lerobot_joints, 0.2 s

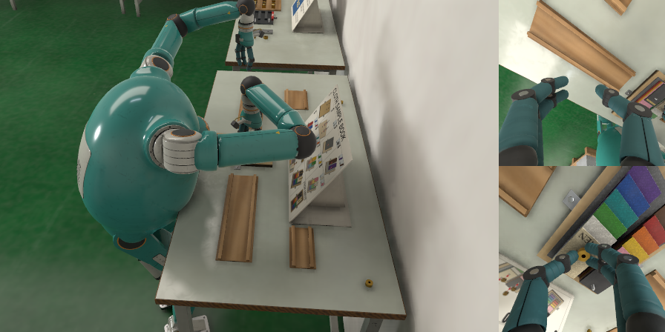R joints 102 33 -68 116 88 -95 -9, 351 23 911, 1 1 -100, -39 92 0, 9, tips 0 -13 144, 12 12 146, -12 13 146. L joints 80 89 -35 102 -79 109 -46, 450 380 1043, 0 0 -100, 13 -99 0, 40, tips 0 29 145, 12 -28 146, -12 -28 146. Torso joints 430. Base. Camera -58 -1113 1813, 26 72 -64, 94 -33 1
{"right_j1.pos": 101.9, "right_j2.pos": 33.4, "right_j3.pos": -67.7, "right_j4.pos": 115.9, "right_j5.pos": 87.9, "right_j6.pos": -95.2, "right_j7.pos": -9.2, "right_grip.pos": 7, "right_thumb_x.pos": 0.0, "right_thumb_y.pos": -13.5, "right_thumb_z.pos": 144.3, "right_index_x.pos": 11.5, "right_index_y.pos": 12.3, "right_index_z.pos": 146.0, "right_middle_x.pos": -11.5, "right_middle_y.pos": 12.9, "right_middle_z.pos": 146.1, "left_j1.pos": 79.8, "left_j2.pos": 89.2, "left_j3.pos": -35.1, "left_j4.pos": 102.2, "left_j5.pos": -78.6, "left_j6.pos": 108.8, "left_j7.pos": -45.9, "left_grip.pos": 32, "left_thumb_x.pos": 0.0, "left_thumb_y.pos": 29.2, "left_thumb_z.pos": 145.5, "left_index_x.pos": 11.5, "left_index_y.pos": -27.8, "left_index_z.pos": 146.4, "left_middle_x.pos": -11.5, "left_middle_y.pos": -27.8, "left_middle_z.pos": 146.5, "t1.pos": 430.2, "forward.pos": 0.0, "left.pos": 0.0, "turn_left.pos": 0.0}

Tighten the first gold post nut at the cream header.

{"right_j1.pos": 101.8, "right_j2.pos": 33.0, "right_j3.pos": -67.9, "right_j4.pos": 116.0, "right_j5.pos": 87.7, "right_j6.pos": -95.4, "right_j7.pos": 16.7, "right_grip.pos": 0, "right_thumb_x.pos": 0.0, "right_thumb_y.pos": -5.3, "right_thumb_z.pos": 140.9, "right_index_x.pos": 11.5, "right_index_y.pos": 4.9, "right_index_z.pos": 143.6, "right_middle_x.pos": -11.5, "right_middle_y.pos": 5.8, "right_middle_z.pos": 143.3, "left_j1.pos": 79.6, "left_j2.pos": 89.1, "left_j3.pos": -35.3, "left_j4.pos": 102.2, "left_j5.pos": -78.6, "left_j6.pos": 108.6, "left_j7.pos": -45.9, "left_grip.pos": 31, "left_thumb_x.pos": 0.0, "left_thumb_y.pos": 28.7, "left_thumb_z.pos": 146.0, "left_index_x.pos": 11.5, "left_index_y.pos": -27.4, "left_index_z.pos": 146.3, "left_middle_x.pos": -11.5, "left_middle_y.pos": -28.0, "left_middle_z.pos": 146.4, "t1.pos": 431.0, "forward.pos": -0.1, "left.pos": 0.1, "turn_left.pos": 0.0}
